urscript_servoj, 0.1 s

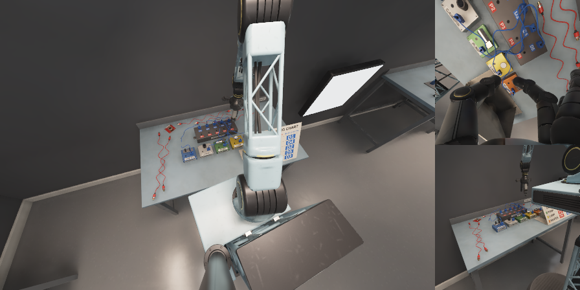R joints 17 38 -6 111 7 34 14, 621 -228 1112, -4 2 -100, 75 -66 -4, 24, tips 0 -25 175, 30 123 158, 0 22 177, -30 124 157. Torso joints 752. Camera 4 176 1889, 49 -21 -85, -40 -92 0
servoj([0.3027, 0.6642, -0.1045, 1.9337, 0.1136, 0.5927, 0.2406])
rq_move(215)
set_thumb([0.000, -0.025, 0.175])
set_index([0.030, 0.123, 0.158])
set_middle([0.000, 0.022, 0.177])
set_ring([-0.030, 0.124, 0.157])
set_torso([0.752])

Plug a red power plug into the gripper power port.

servoj([0.3480, 0.6413, -0.0089, 1.9770, 0.1278, 0.5764, 0.1171])
rq_move(222)
set_thumb([0.000, -0.024, 0.175])
set_index([0.030, 0.124, 0.158])
set_middle([0.000, 0.021, 0.177])
